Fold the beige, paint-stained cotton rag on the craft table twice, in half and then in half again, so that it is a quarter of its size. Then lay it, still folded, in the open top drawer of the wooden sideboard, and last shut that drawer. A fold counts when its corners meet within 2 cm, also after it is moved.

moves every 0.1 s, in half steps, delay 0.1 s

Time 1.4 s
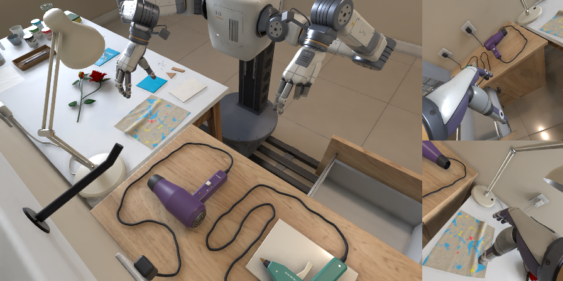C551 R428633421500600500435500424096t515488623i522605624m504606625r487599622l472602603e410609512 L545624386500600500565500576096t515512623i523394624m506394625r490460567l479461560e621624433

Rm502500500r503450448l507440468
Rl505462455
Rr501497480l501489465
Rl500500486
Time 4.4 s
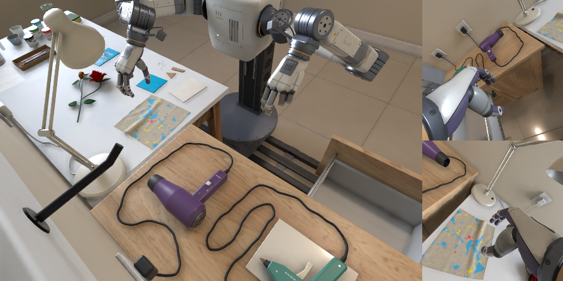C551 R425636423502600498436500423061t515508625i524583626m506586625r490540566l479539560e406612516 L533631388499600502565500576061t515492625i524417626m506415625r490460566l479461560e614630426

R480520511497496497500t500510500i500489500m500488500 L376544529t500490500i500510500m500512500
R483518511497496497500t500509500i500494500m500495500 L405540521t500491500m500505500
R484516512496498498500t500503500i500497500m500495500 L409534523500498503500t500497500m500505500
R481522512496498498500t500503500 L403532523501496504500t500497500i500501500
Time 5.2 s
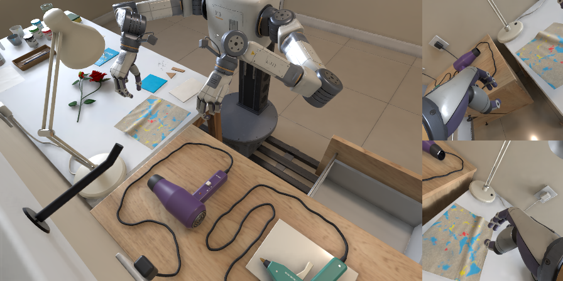C551 R417645428505600493440498420027t515526624i524567625m506568625r490540566l478539559e399620526 L484646399497600502563501577027t515474624i524433625m506432625r490460566l478461559e574638408

R481534512497498497500r500500501l500500501 L405526521503494509500r500500501l500500501
R483538511i500501500m500501500 L409534520503494506500m500499500
R484542509499498499500 L416540519501496504500e436514505
R487546510 L423544517501498504500
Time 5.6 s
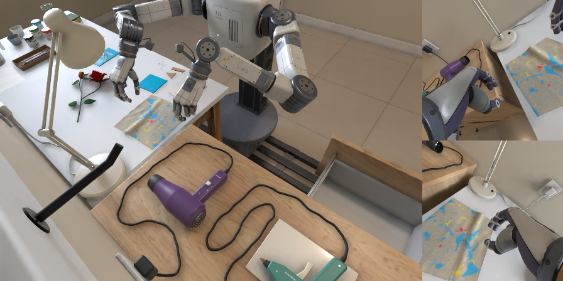C551 R413652430507599492441497419030t515525624i524569625m506569626r490540566l479539560e396624530 L464652403492600504560502580030t515475624i524431626m507431625r490460566l479461560e556642407

R487546510499498499500 L430544516501498504500
R488542508 L437542515501498504500
R491530505 L454532510
R493520504497500500500 L470520506500498503500
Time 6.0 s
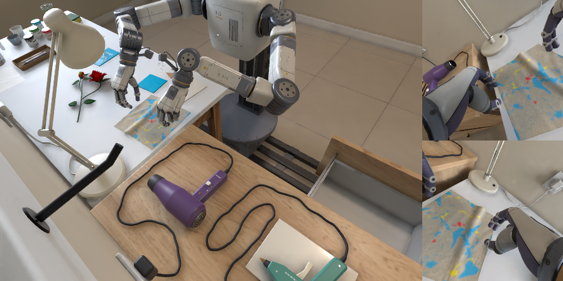C551 R410661432508599491442497419030t515524624i524569625m506569625r490540566l478539560e394629534 L448661407490599505559502581030t515476624i524431626m507431625r490460566l478461560e544646409

L487510504
R500504500500500500500
L501500499
hold
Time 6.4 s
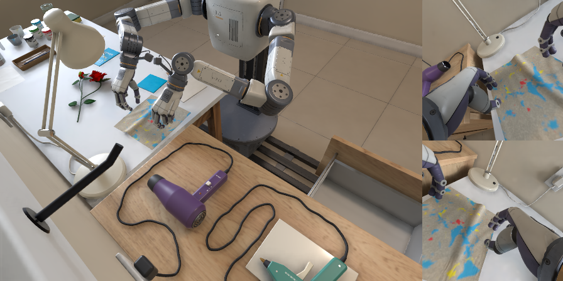C551 R409664432508599490442497419030t515524624i524569625m506569625r490540566l478539560e394631536 L444664408488599504558503581030t515476624i524431626m507431625r490460566l478461560e541647410

hold
hold
R501514501 L500514500
R501528501 L500528500
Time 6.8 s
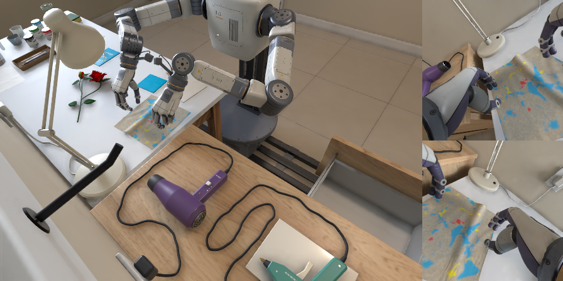C551 R410664432508599490442497419030t515524624i524569625m506569625r490540566l478539560e394631536 L444664408488599504558503581030t515476624i524431626m507431625r490460566l478461560e541647410

R501536501 L500536500
R501532499 L500534500
R501526499 L501526501
R500518500 L501518501
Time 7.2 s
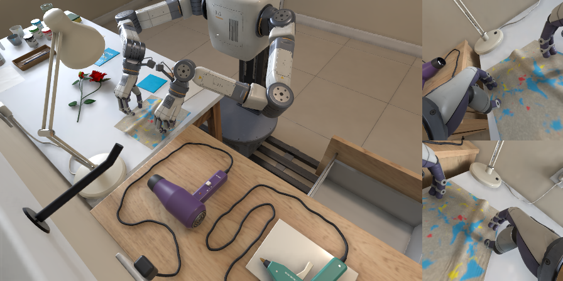C551 R410671432508599490442497419030t515524624i524569625m506569625r490540566l478539560e394634536 L444671408488599505558503581030t515476624i524431626m507431625r490460566l478461560e542651411

L500512500
R500512500
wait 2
R499508499 L499508499
R499506499t500498500 L499506499t500502500
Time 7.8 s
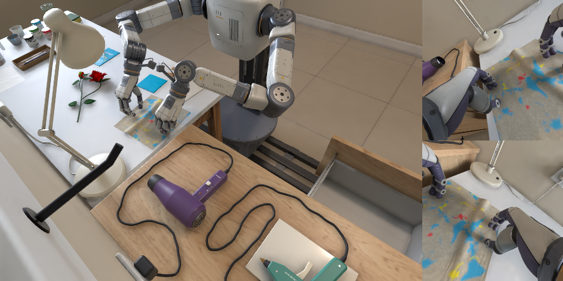C551 R410671433508599490442496419029t515525624i524569625m506570625r490540566l478539560e394635536 L444671408488599505558503581029t515475624i524431626m507431625r490460566l478461560e543651411

hold
Lt499502501
Rt500498501
Lm499500501
Rt500503501i500495500m500496501 Lt500496500i500507499m500504500
Rt500504500m500495500 Lt500495500m500505500
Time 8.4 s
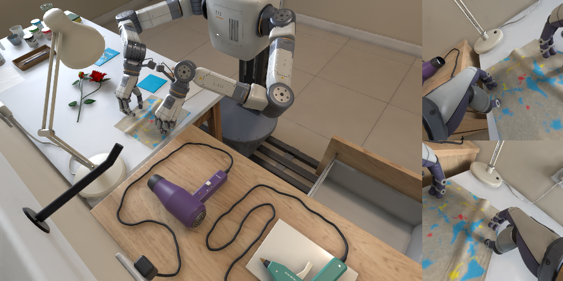C551 R410671432508599490442497419030t515525624i524569625m506569625r490540566l478539560e394635536 L444671408488599505558503581029t515475625i524431626m506431625r490460566l478461560e543651411

Rt500505500i500495500m500495500 Lt500494500i500506500m500505500
Rt500506500i500495500m500494500 Lt500494500i500504500m500505500
Ri500495500m500495500 Lt500495500i500504500m500505500
Rt500506500i500495500m500495500 Lt500494500i500505500m500505500
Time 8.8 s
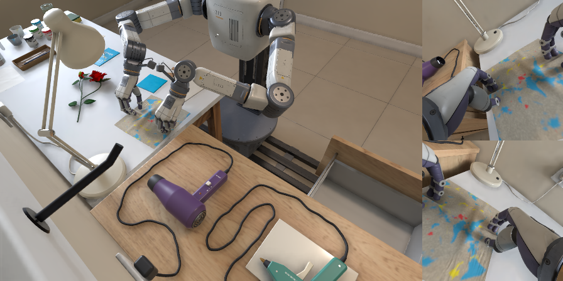C551 R410671432508599490442497419020t515529625i524563625m507563625r490540566l478539560e394635536 L444671408488599505558503581018t515470625i524438625m506437625r490460566l478461560e543651411

Rt500506500i500495500m500495500 Lt499494500i500505500m500505500
Rt499506499i500495500m500495500 Lt499494500i500505500m500505500
Rt499506499i500494500m500495500 Lt499494500i500505500m500505500
Rt499506500i500494500m500495500 Lt500493499i500505500m500505500
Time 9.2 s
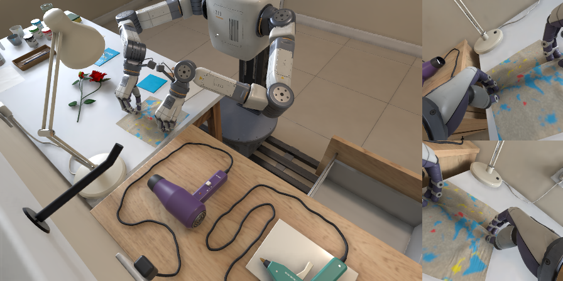C551 R410671432508599490442496419007t516535625i524557626m507557625r490540566l478539560e394635536 L444671408488599504558503581005t515464625i524444626m506443625r490460566l478461560e543651411

Ri500494500m500495500 Lt500492500i500506500m500505500
Rt500506500i500493499m500495500 Lt500493499i500506499m500505500
Rt500509499m500494500 Lt500496499i499506498m500505500
Rt500507499i499496499m500497500 Lt500493498m500504499
